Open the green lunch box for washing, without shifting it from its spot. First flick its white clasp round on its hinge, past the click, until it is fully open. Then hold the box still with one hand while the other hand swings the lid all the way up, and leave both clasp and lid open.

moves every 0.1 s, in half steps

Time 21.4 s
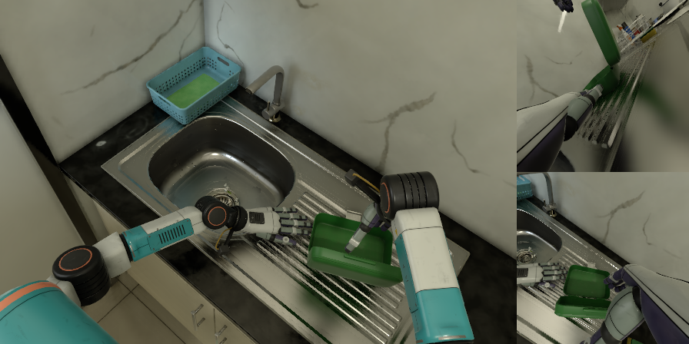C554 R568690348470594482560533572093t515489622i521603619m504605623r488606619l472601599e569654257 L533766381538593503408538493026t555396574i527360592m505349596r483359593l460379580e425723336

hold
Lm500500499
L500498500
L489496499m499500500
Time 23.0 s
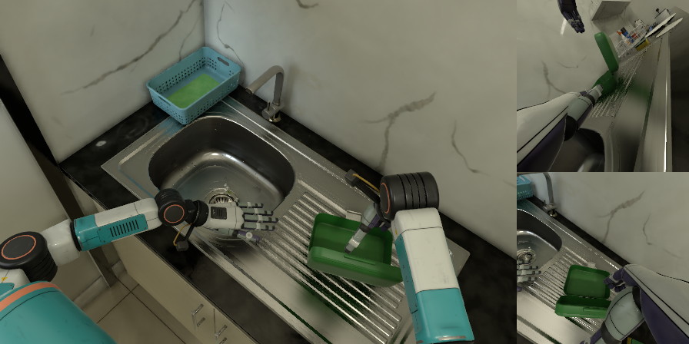C554 R568690348470594482560533572093t515490622i521603619m504605623r488606619l472601599e569653257 L509758379538593503408538493026t555396574i527360592m504349596r483359593l460379580e396720342

hold
L502500499
hold
hold
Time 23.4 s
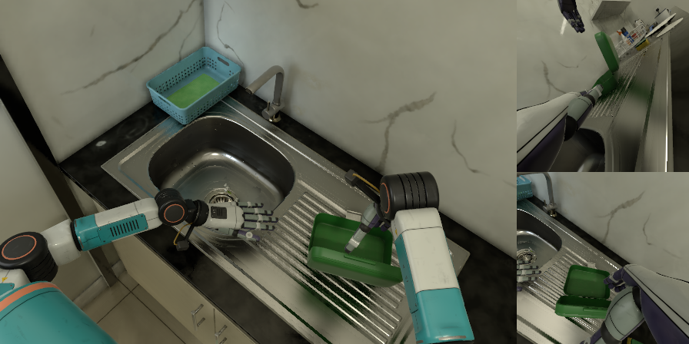C554 R568690348470594482560533572093t515490622i521603619m504605623r488606619l472601599e569653257 L509758380538593503408538493026t555396574i527360592m504349596r483359593l460379580e397720342

hold
L499500498
hold
hold
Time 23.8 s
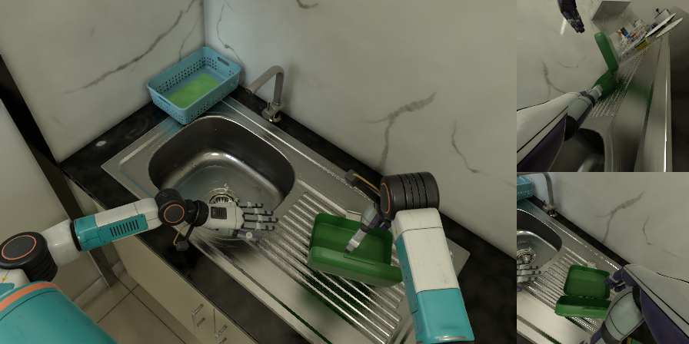C554 R568690348470594482560533572093t515490622i521603619m504605623r488606619l472601599e569653257 L509758379538593503408538493026t555396574i527360592m504349596r483359593l460379580e397720342

hold
hold
L500498500
hold
hold
hold
hold
hold
hold
hold
R498500501
hold
R499498498
hold
L498498501
R500500497 L500500500
L500500497
hold
hold
hold
hold
hold
hold
hold
hold
hold
L500498500
L500498500
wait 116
done
